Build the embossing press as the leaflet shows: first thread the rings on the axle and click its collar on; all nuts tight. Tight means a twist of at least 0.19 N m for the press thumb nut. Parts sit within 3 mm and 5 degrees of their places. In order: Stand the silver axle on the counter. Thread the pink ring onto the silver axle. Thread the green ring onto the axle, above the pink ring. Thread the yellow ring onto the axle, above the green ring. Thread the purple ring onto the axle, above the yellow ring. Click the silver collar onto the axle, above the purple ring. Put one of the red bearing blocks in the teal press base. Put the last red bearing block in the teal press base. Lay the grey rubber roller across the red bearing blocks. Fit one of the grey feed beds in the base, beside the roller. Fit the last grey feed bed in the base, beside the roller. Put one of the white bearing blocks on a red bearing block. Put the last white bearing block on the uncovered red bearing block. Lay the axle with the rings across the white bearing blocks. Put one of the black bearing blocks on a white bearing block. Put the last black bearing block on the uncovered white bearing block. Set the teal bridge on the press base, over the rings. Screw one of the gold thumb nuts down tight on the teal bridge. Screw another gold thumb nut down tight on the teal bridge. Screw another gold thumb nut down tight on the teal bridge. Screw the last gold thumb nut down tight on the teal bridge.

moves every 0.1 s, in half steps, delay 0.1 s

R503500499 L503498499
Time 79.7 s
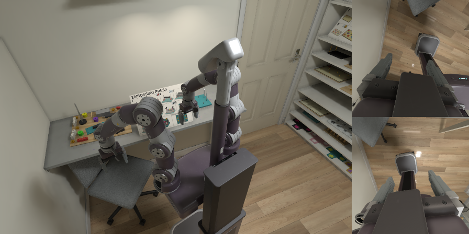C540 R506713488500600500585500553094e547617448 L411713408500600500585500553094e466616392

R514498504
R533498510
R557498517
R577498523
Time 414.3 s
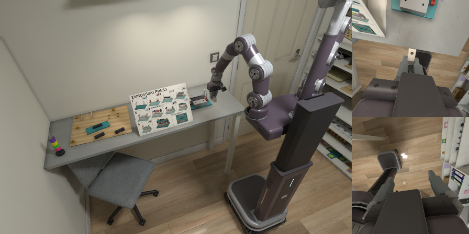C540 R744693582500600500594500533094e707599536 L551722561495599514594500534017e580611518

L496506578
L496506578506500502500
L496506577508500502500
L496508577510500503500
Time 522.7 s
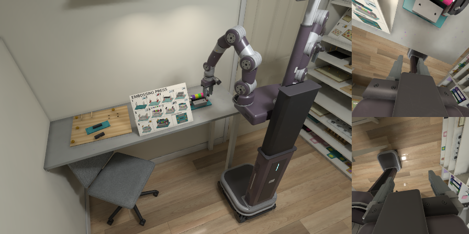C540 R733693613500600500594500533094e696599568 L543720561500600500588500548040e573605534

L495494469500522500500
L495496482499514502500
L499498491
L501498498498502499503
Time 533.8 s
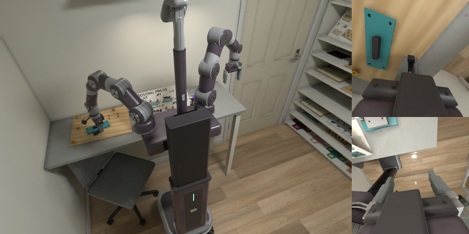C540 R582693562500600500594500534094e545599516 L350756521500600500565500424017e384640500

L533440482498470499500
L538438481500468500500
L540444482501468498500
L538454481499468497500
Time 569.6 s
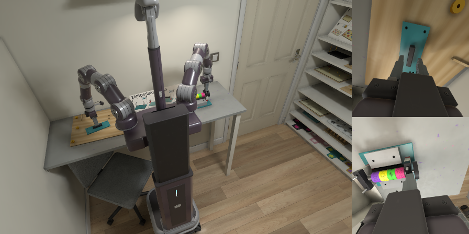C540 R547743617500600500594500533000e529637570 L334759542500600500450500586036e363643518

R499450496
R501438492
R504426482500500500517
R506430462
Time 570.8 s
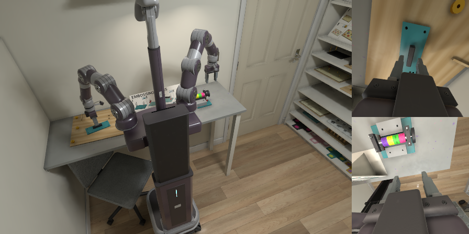C540 R553706588500600501594499533075e524607540 L334759542500600500450500586036e363643518

R512450430497500501514
R512450430
R513452433498500499505
R510464449
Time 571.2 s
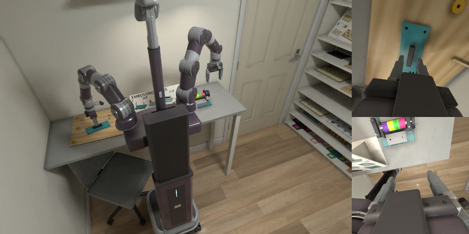C540 R555696573500600501594499533094e520600527 L334759542500600500450500586036e363643518

R507478466
R504490482
hold
hold
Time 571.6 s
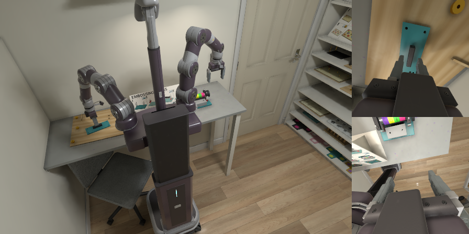C540 R556693569501600500594499533094e518599523 L334759542500600500450500586036e363643518

hold
L501500498
L501504498
L501508498
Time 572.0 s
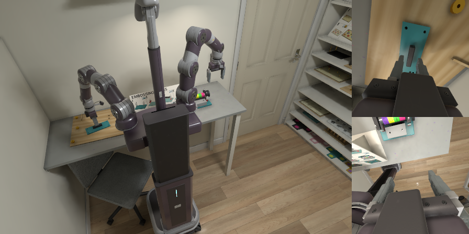C540 R556693569501600500594499533094e518599524 L334759542500600500450500586036e363643518

L501508498
L500508500
L502510501
L503510499
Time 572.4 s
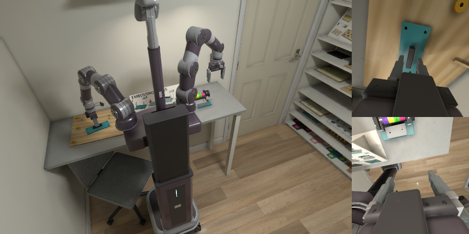C540 R556693569501600500594499533094e518599524 L334762543500600500450500586036e362645518

L503510497
L501508498
L501508498
L501510498
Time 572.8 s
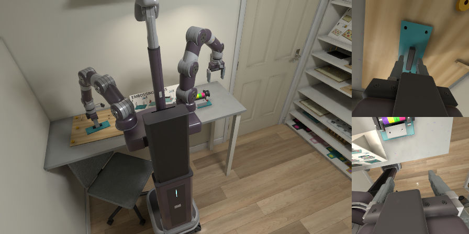C540 R556693569501600500594499533094e518599524 L334764543500600500450500586036e362647519

L501510498
L500508500
L500508500
L503508499
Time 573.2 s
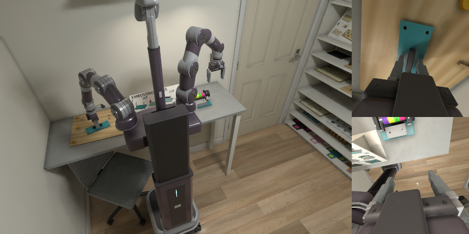C540 R556693569501600500594499533094e518599524 L334766543500600500450500586036e361649520

hold
L501500498
hold
hold
L501498496500500500464
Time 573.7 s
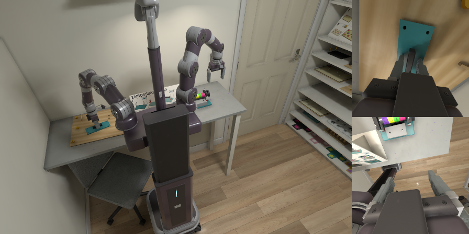C540 R556693569501600500594499533094e518599524 L334767543500600500450500586036e361650520

hold
hold
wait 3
L501492498
L501486498
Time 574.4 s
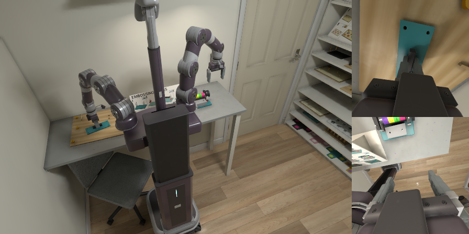C540 R556693569501600500594499533094e518599524 L334767543500600500450500586016e361650520

L501478498
L501470498
L501460498
L503458497
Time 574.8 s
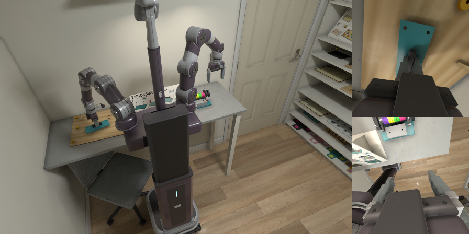C540 R556693569501600500594499533094e518599523 L334762542500600500450500586016e363645518

L506458494
L513456487
L521446480
L528436473
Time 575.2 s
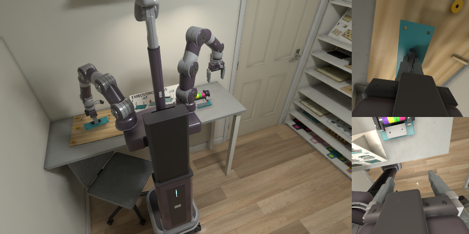C540 R556693569501600500594499533094e518599524 L336753541500600500450500586016e366636515

L531434468501500498500
L536438461501502498500
L541444457500506500500
L545450453498510499500
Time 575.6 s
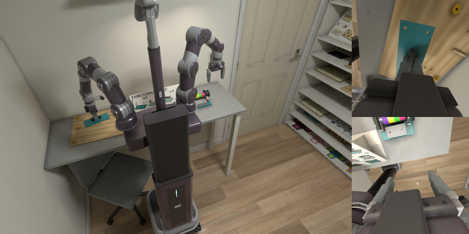C540 R556693569501600500594499533094e518599524 L343740533500600501451499587016e374623507

L545452452499512497500
L546454450499510497500
L546454450498510499500
L546454450500510500500
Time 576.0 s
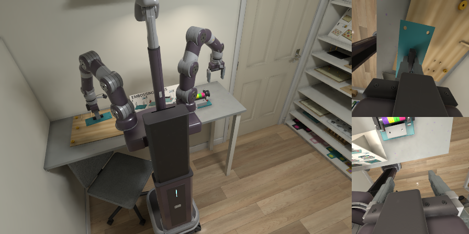C540 R556693569501600500594499533094e518599524 L353730523500600501458499591016e384612498

L546454450500510500500
L545458452499510497500
L533468462499508497500
L520480477498506499500
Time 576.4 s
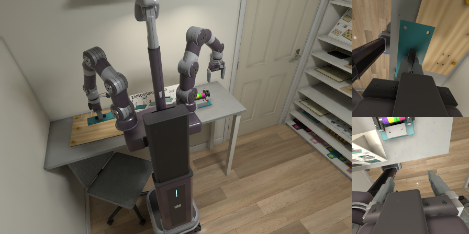C540 R556693569501600500594499533094e518599524 L363720513500600501465499594016e395605489

L508490490
hold
hold
hold
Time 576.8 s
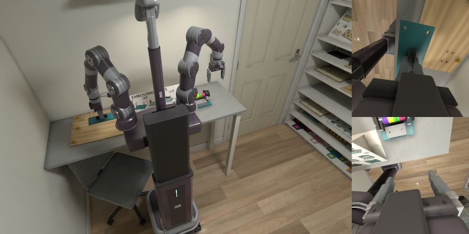C540 R556693569501600500594499533094e518599524 L364719511500600500467500594016e396605488

hold
hold
B500497500
B499492500
B498485500
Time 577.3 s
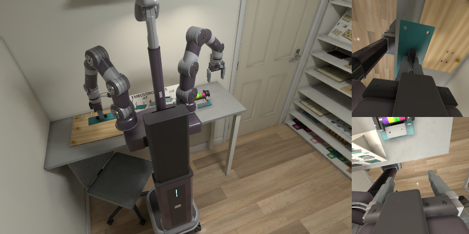C540 R556693569501600500594499533094e520599524 L365719511500600500467500594016e398605488

B498479500
B498474500
B497468500
B496462500
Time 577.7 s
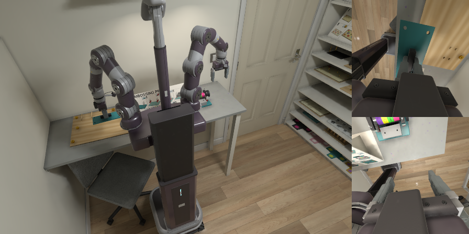C540 R566693572501600500594499533094e531599527 L375719514500600500467500594016e409604491

B496458500
B495454500
L504496499 B495449500
B495445500
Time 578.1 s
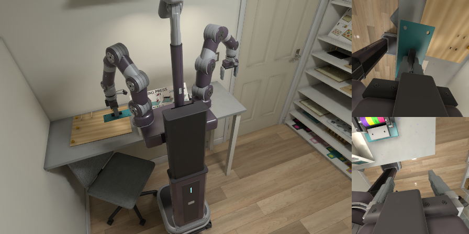C540 R585693576501600500594499533094e551599531 L393719518500600500467500594016e429604496

B494441500
B494438500
B494435501
B493433501
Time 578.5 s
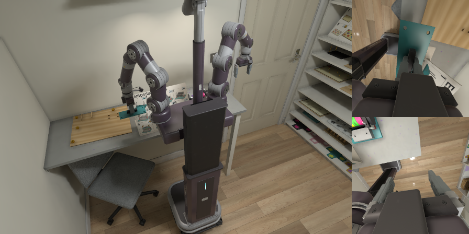C540 R611693583501600500594499533094e577599538 L420719525500600500467500594016e455604502

B493431500
B493430500
B493430500
B493430500
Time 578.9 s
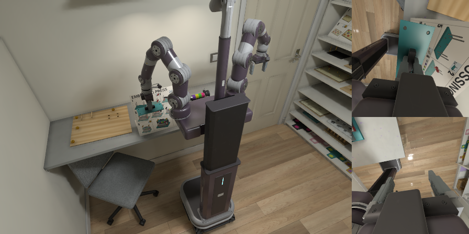C540 R641693590501600500594499534094e607599545 L450719532500600500466500594016e485604509

B493430500
B493431500
B493432500
B494434500
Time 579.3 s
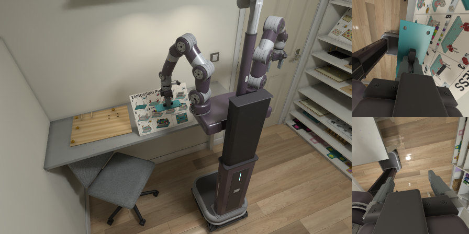C540 R671693597500600500594500534094e637599553 L480719539500600500466500594016e516604517

B494437500
B494439500
B494443501
B495447501
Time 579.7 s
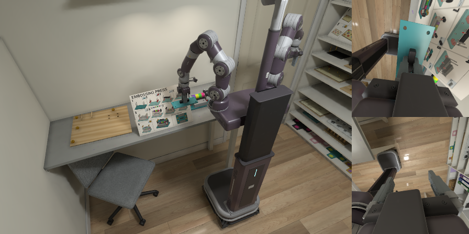C540 R698693604500600500594500534094e664599559 L507719546500600500466500594016e542604523

B495451500
B496455500
B496460500
B496466500
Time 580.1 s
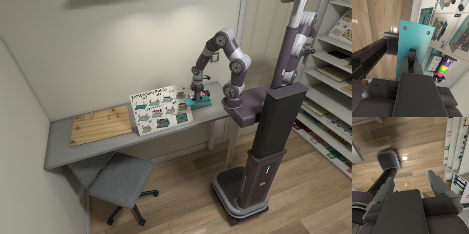C540 R719693609500600500594500534094e683599564 L528719551500600500466500594016e561604528

B497471500
B498477500
B498483500
B499488500
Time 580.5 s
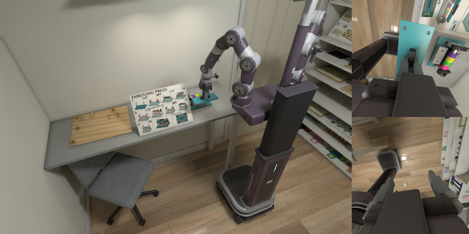C540 R731693612500600500594500534094e693599567 L539719554500600500466500594016e572605530

hold
hold
hold
hold
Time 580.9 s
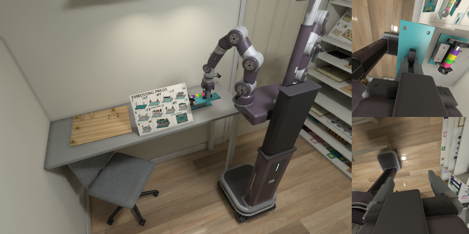C540 R732693613500600500594500534094e695599567 L541719554500600500466500594016e573605531

hold
hold
hold
hold
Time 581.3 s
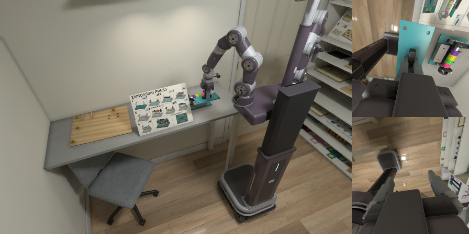C540 R732693613500600500594500534094e695599567 L541719554500600500466500594016e573604531

hold
L497502516
L495506536
L494512557
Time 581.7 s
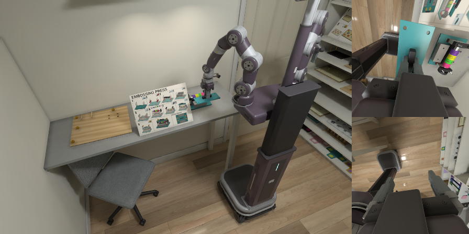C540 R732693613500600500594499534094e695599567 L540719557500600500466500594016e571605534

L492514571
L490514577
L490514577
L490516575502502501500
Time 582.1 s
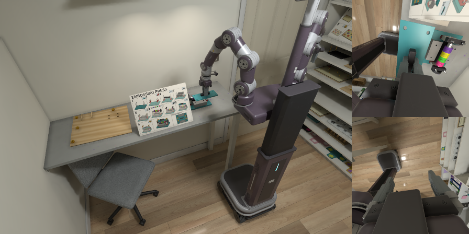C540 R732693613501600500594499534094e695599567 L538723572500600499466501594016e566610544

L490516575
L488516574
L484516575
L481518572
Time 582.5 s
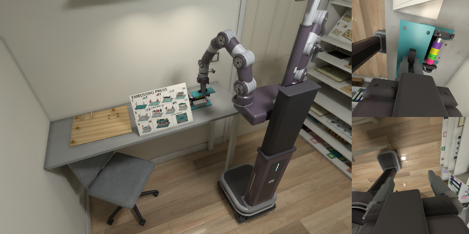C540 R732693613501600500594499534094e695599567 L536727589500600499467501594016e562617556

L474518572
L473518569
L474518565
L480514548
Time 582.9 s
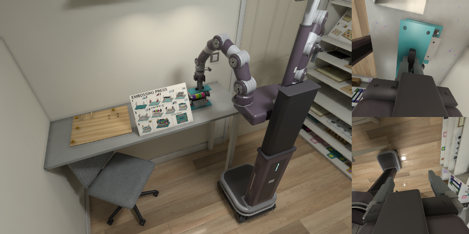C540 R732693613501600500594499534094e695599567 L531732605500600499467501594016e558627566

L488508530
L496508513
L499512502
L501514498
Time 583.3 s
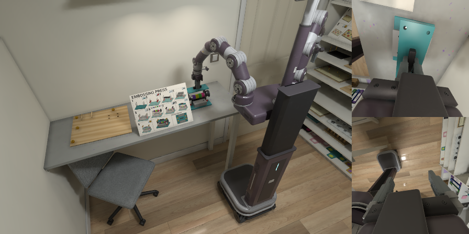C540 R732693613501600500594499534094e695599567 L528735611500600500467500594016e557630569

L499514497
L499510497
L501506498
L501502498
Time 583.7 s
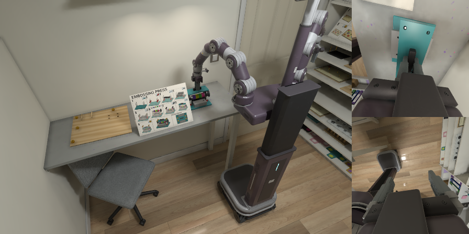C540 R732693613501600500594499534094e695599567 L528739611500600500467500594016e556632570

L501500496
hold
L501498498
hold
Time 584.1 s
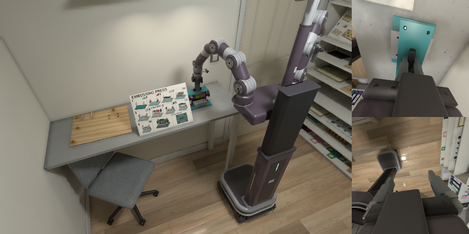C540 R732693613501600500594500534094e695599567 L528739611500600500467500594016e556633570

hold
hold
L501498496
hold
L501500496
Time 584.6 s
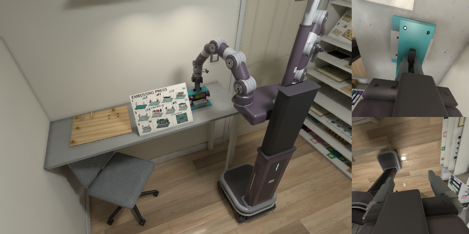C540 R732693613501600500594500534094e695599567 L528740611500600500467500594016e556633570

L501502496
L501502496
L501502498
L501502498
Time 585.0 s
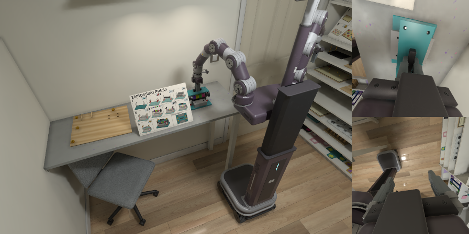C540 R732693613501600500594500534094e695599567 L529741611500600500467500594016e556634570

L501500498
L501500498
L501500498
L501500498
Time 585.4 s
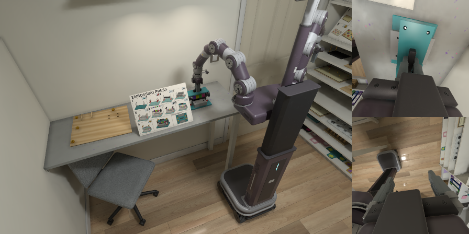C540 R732693613501600500594500534094e695599567 L529742611500600500467500594016e555634571

L501502498
hold
L501500498
L501500498
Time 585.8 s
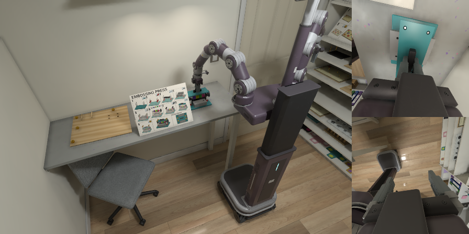C540 R732693613501600500594500534094e695599567 L529743611500600500467500594016e555635571

L501502496
L501502496
L501502498
L501500498
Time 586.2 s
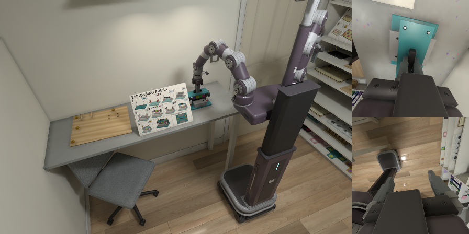C540 R732693613501600500594500534094e695599567 L529744611500600500467500594016e555635571

L501500498
L499500497
L499500497
L501500498
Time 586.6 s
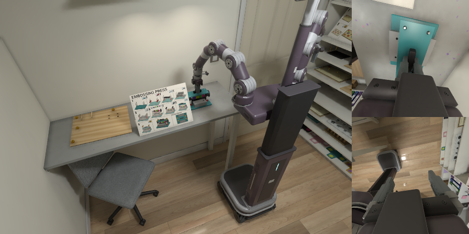C540 R732693613501600500594500534094e695599567 L529745611500600500467500594016e555636572

L501502498
L501502498
L501500496
L501500496
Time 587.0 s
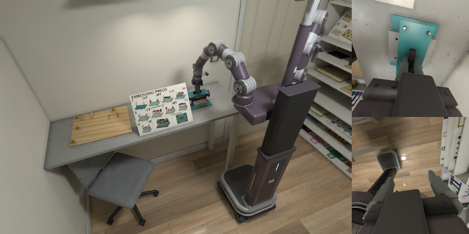C540 R732693613501600500594500534094e695599567 L529746611500600500467500594016e555637572

L501502498
L501502498
hold
L499500497
L499502497
L501504498
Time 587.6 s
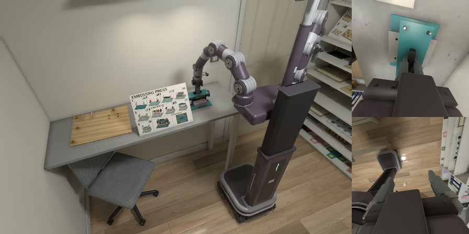C540 R732693613500600500594500534094e695599567 L529747611500600500467500594016e554637572

L499498497
hold
hold
hold
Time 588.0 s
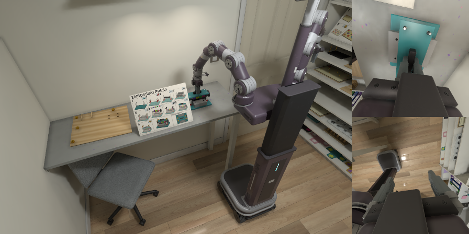C540 R732693613501600500594500534094e695599567 L529747611500600500467500594016e554637572

hold
hold
L501498498500500500519
hold
hold
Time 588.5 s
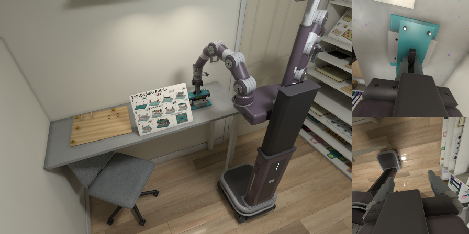C540 R732693613501600500594500534094e695599567 L529746611500600500467500594034e554637572

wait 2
L501496498
L501492498
L501484498
L501478498
